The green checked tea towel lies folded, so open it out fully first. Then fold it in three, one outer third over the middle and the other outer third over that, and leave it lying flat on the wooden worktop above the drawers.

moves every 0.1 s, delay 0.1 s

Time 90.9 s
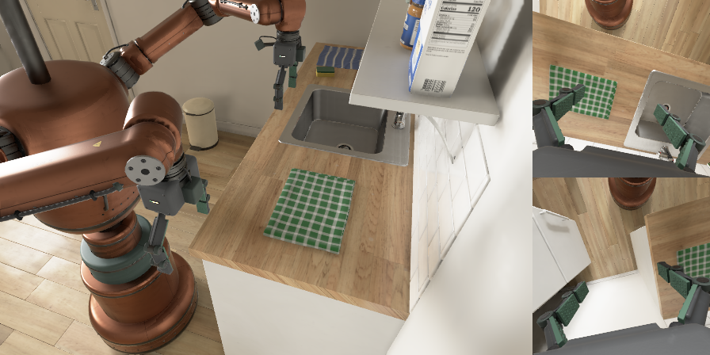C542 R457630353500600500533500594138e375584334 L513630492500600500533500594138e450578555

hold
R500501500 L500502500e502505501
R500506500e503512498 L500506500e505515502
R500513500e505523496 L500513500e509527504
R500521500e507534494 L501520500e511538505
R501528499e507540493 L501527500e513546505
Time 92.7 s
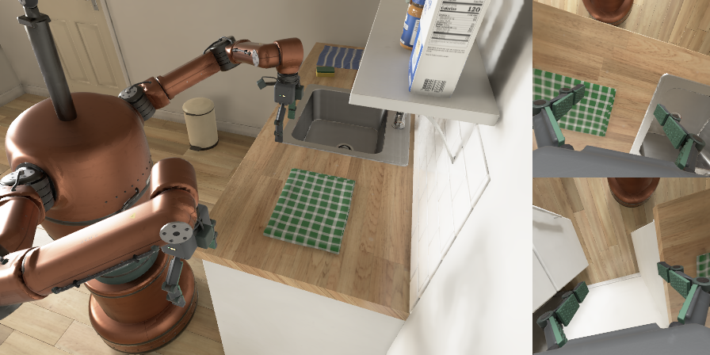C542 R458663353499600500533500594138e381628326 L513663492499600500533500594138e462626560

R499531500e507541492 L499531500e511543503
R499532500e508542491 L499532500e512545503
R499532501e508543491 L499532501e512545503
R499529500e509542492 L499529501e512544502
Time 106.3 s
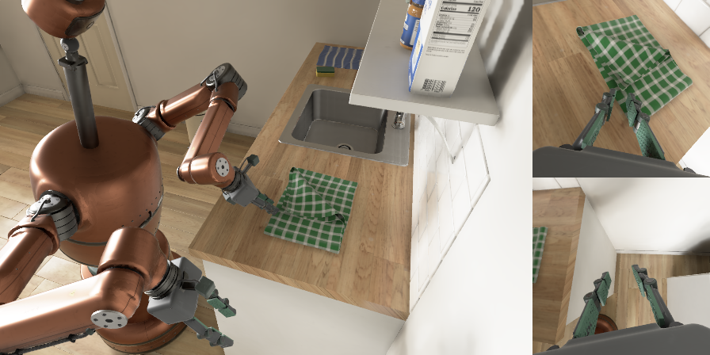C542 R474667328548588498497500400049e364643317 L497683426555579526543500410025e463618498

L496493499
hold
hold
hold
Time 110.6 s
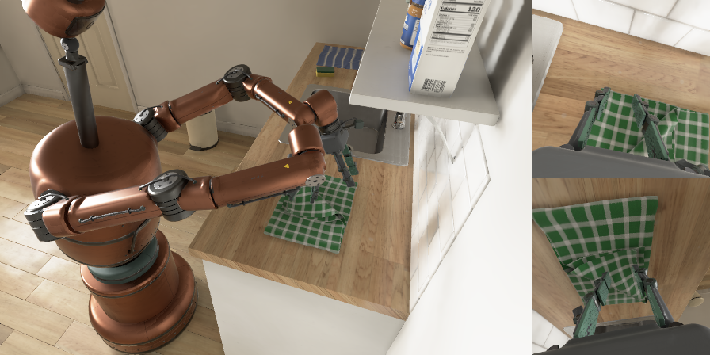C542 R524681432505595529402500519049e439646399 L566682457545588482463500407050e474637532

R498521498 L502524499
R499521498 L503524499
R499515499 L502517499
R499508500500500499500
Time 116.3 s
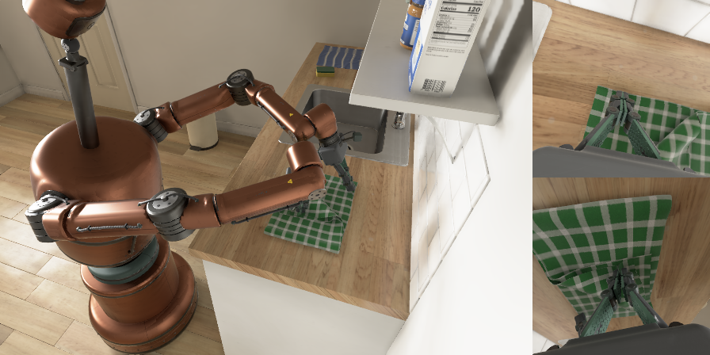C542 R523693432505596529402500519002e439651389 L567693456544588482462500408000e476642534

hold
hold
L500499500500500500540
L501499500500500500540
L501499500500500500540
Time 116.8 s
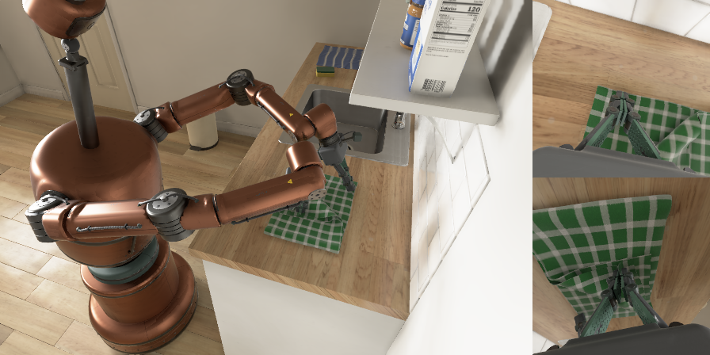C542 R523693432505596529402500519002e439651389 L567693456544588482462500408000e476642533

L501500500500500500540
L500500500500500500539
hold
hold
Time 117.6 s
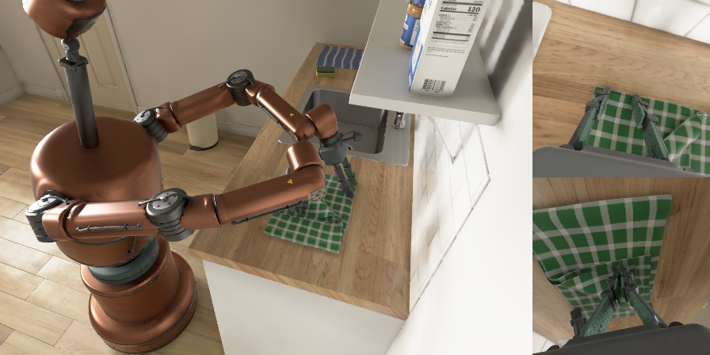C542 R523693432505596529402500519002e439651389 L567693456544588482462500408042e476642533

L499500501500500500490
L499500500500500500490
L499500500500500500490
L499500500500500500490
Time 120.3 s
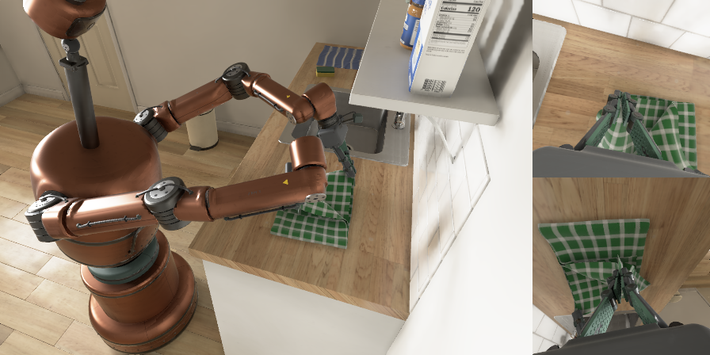C542 R521677425502592539400500504002e438646393 L565677457545588481462500408006e474635533

R496485483494489493500 L500503501
R493475471490482488500 L500505502
R490468462487478484500 L501506502501499500500
R489466456486475482500 L501507503
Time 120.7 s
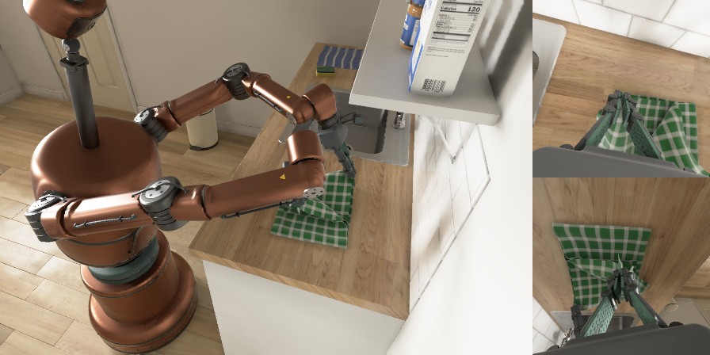C542 R520671419506595532401510489002e436641387 L565678458545588482462500407006e474636533

R488466454485473482500 L501508503
R489471452484472483500 L502510503
R490478451483471484500 L502511504
R491487449481471486500 L503512505500499500500
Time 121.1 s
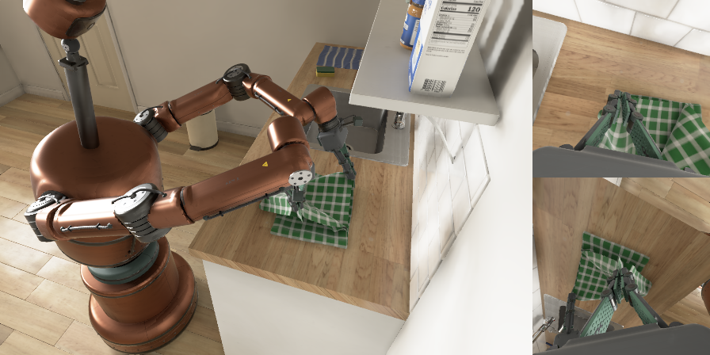C542 R516662404517597519412523459002e428634373 L566681459545588483463501407006e474637533

R492493447481471487500 L503512505
R493498446480471488500 L503513505
R494502445479472489500 L503514506500498500500
R497510445477472490500 L504518506
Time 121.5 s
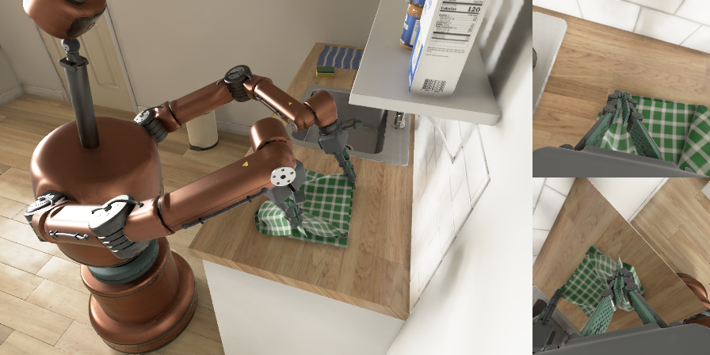C542 R514660388526596505432522430002e421631360 L567685460545588483464501407006e475639535

R499516448477474491500 L505521506500497500500
R501520455479478493500 L505521505
R502519465482483494500 L505519504500497500540e502505500
R501514477488489497500 L503513503500498500540
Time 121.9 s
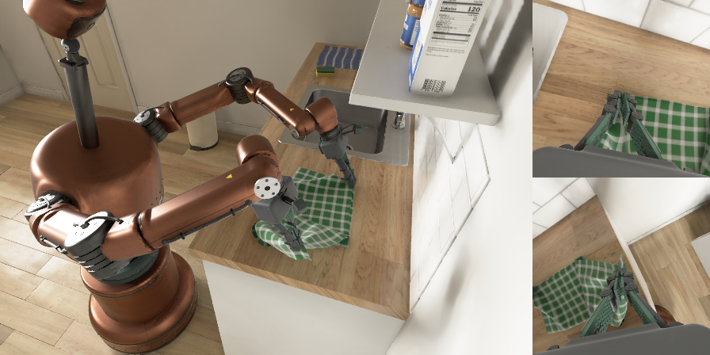C542 R514666373534593490454508412002e414632350 L568691462545588484466501406008e476642535

L502507501500499500540
L500502500500500499537
hold
L499501500500500500500
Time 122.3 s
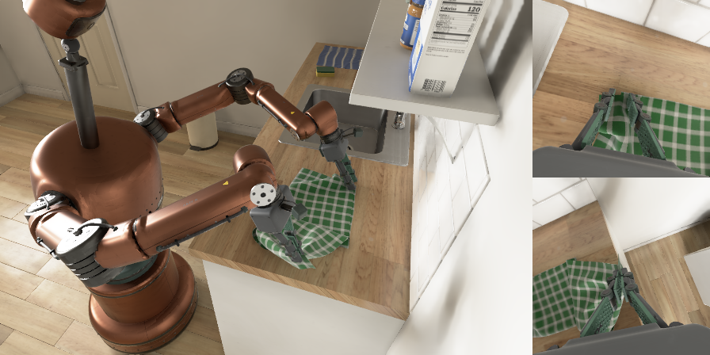C542 R514668371536592487458503409002e413633348 L569693462546588485467501406037e475642535

hold
hold
L500499499
L498491495
L496481489
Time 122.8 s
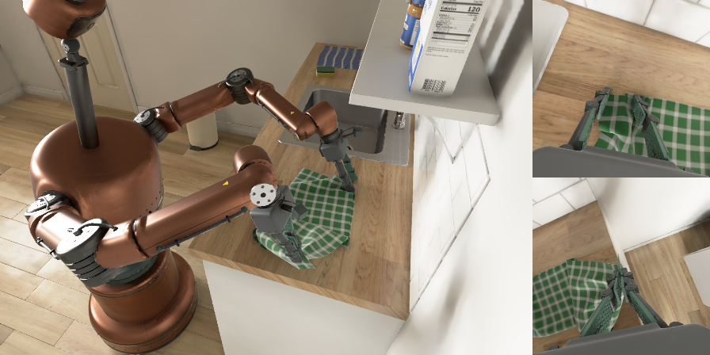C542 R514668370536592487458503409002e413633348 L569693462545588485467501406050e476641535

L490474475
L485474464
L483482460
L484491464e500493479
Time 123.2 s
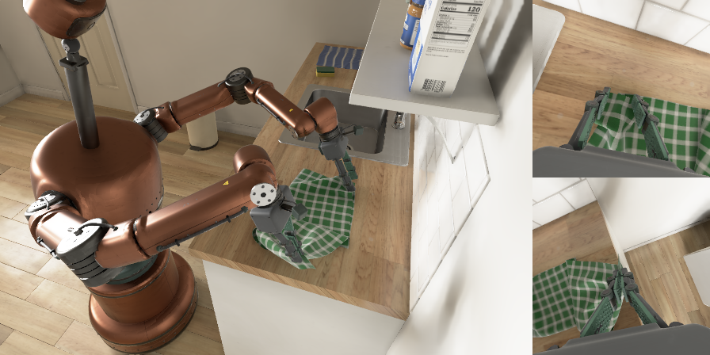C542 R514668370536592487458503409002e413633348 L566686455545588485467500406050e476639529

L489497476e499494486
hold
L497499495
hold
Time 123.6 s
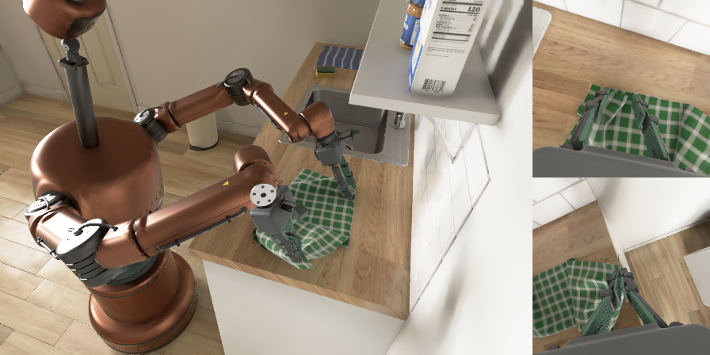C542 R514668370536592487458503409002e413633348 L563685447545588485467501405050e475637526

hold
hold
hold
R499486505499498498500 L497488504
R498472510498496496500 L495476509
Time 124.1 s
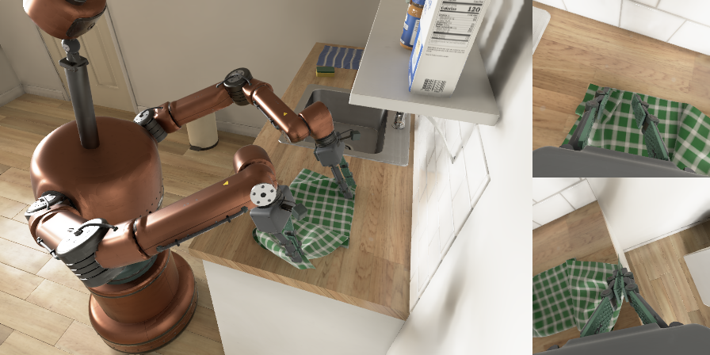C542 R514668371536592487458503409002e413633348 L562685447545588485467501406050e475637526

R496452518497494493500 L493464519499499499500
R494438524496492492500 L493459531
R494431527495491491500 L496463545499498499500
R495428529495490491500 L500471557500497499500e486489539
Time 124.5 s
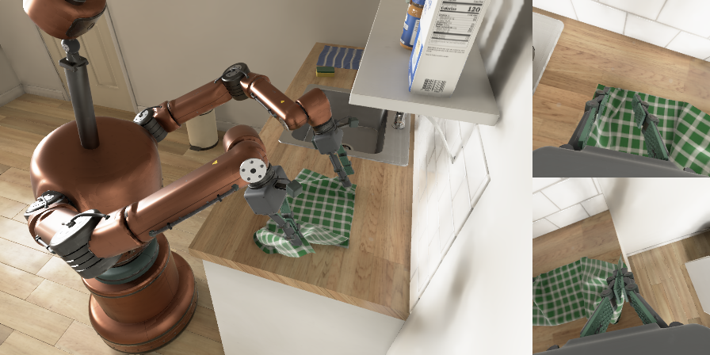C542 R513651377544589487465503406002e411626352 L561674454546587485468500405050e473633532

R495427530495490490500 L501480567500497499500e484493547
R494426532495490489500 L501484573500496499500e482496550
R494428535496489487500 L498487577499496499500e479500555
R495430539497488486500 L495489579499496499500e477503556
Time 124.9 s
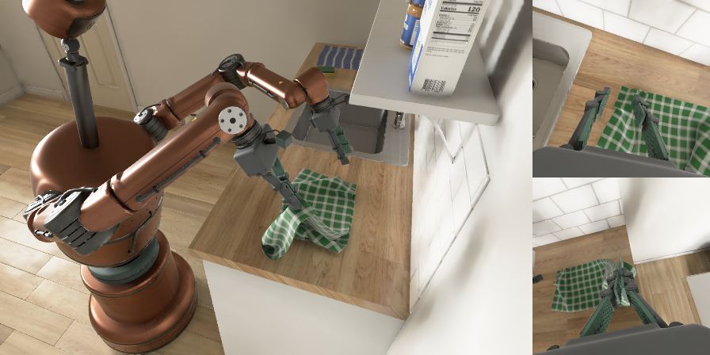C542 R512629386555583487476501403002e409617358 L561668475548586486472500404050e468632547

R495433543498487484500 L492489580499496498500e474503556
R495434546499486484500 L490489577e472504553
R495434548499485483500 L490490567500497499500e474504544
R495435548499485483500 L491492554e479503533
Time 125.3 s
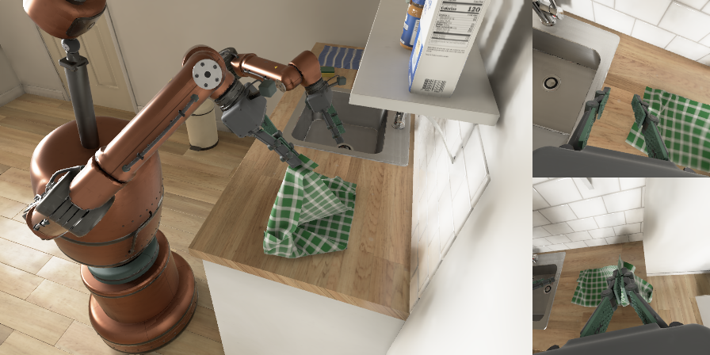C542 R511609400568573494490502401002e406610363 L560665499551585487475500403050e460633564

R496436548499485482500 L494496534500498500500
R496437548500486482500 L497497518
R495437549500486483500
R493439551501487483500 L499499502
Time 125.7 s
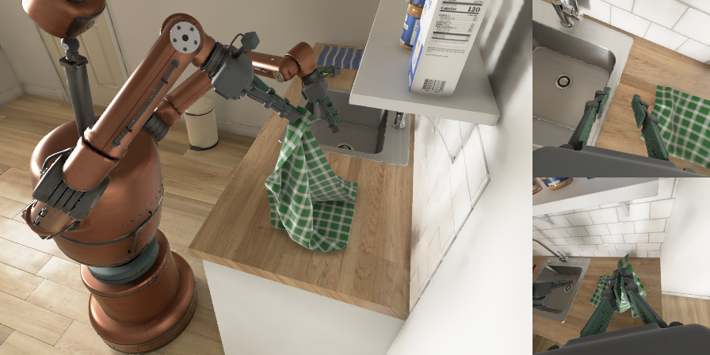C542 R510590414580559505505501400002e405605368 L558664508551585487476499403050e457633569

R492441555501488484500
R491444557502489484500
R489445559503489485500
R489447557503490486500
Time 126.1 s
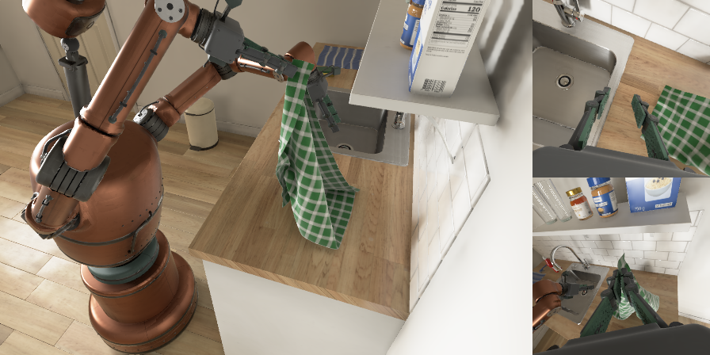C542 R508572431587546516518500402002e404601376 L558664508551585487477500403050e457633569

R490454550503492487500
R492463540502493490500
R495476526
R497487513501497496500
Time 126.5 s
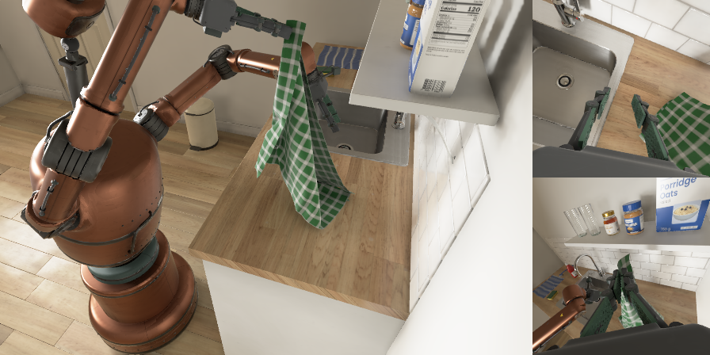C542 R506560445590536523525500403002e404598384 L558664508551585487477500403050e457633569

hold
hold
hold
hold
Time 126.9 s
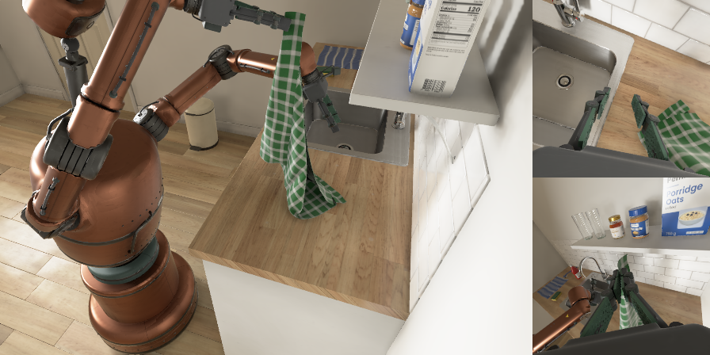C542 R505559446591534525526500404002e404597385 L558664508551585487477500403050e457633569

hold
hold
hold
hold
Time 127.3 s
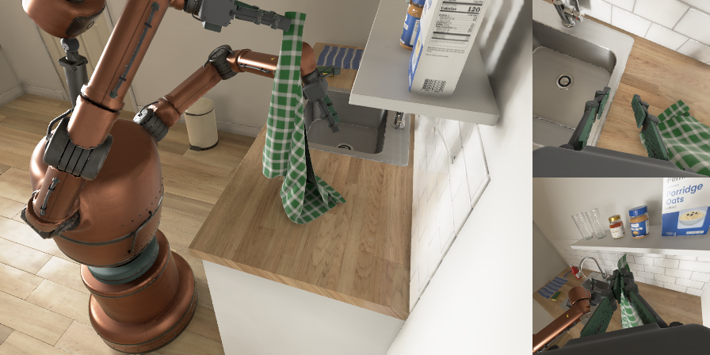C542 R505559446591534525526500404002e404597385 L558664508551585487477500403050e457633569

hold
hold
hold
hold
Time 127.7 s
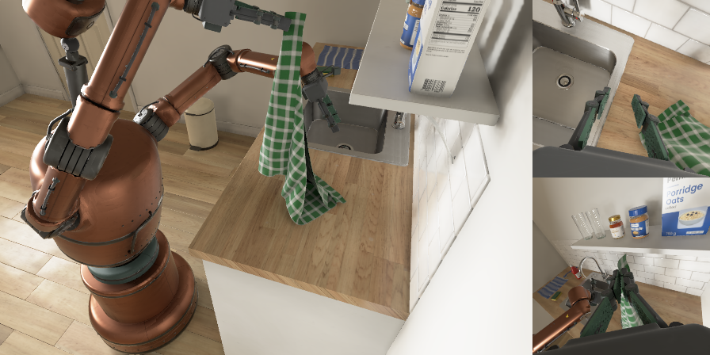C542 R506559446591534525526500404002e404597385 L558664508551585487477500403050e457633569

hold
hold
hold
hold
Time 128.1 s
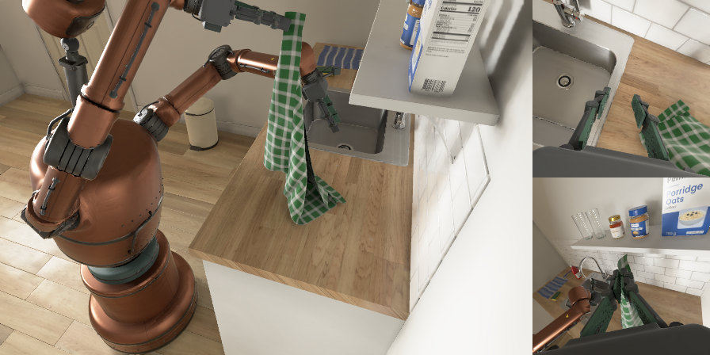C542 R506559446591534525526500404002e404597385 L558664508551585487477500403050e457633569

hold
hold
hold
hold
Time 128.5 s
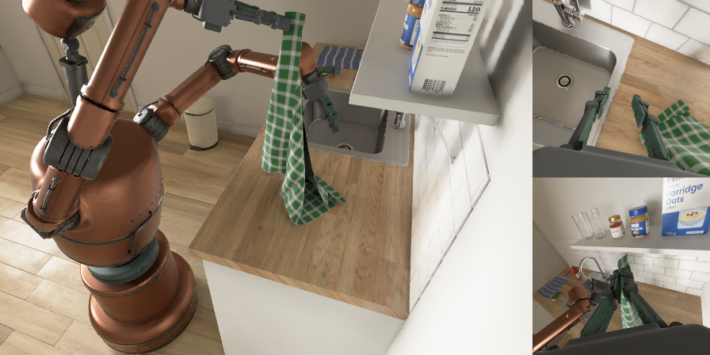C542 R506559447591534525526500404002e404597385 L558664508551585487477500403050e457633569

hold
hold
hold
hold
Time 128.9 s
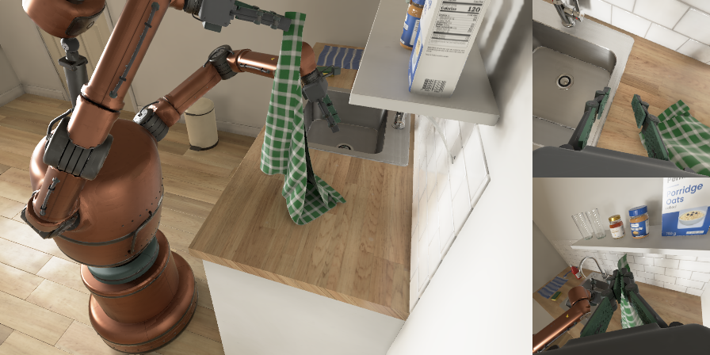C542 R506559447591534525526500404002e404597385 L558664508551585487477500403050e457633569

hold
hold
hold
hold
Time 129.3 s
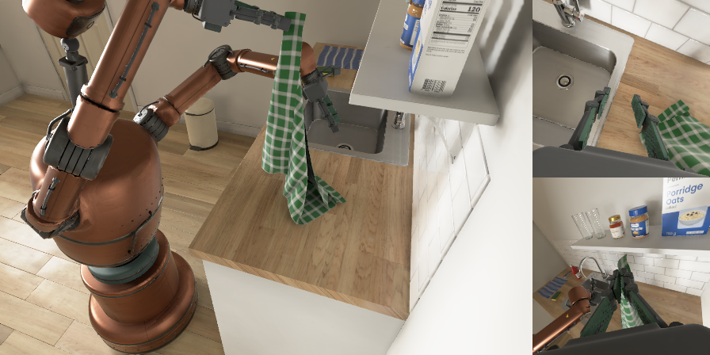C542 R506559446591534525526500404002e404597385 L558664508551585487477500403050e457633569

hold
hold
hold
hold
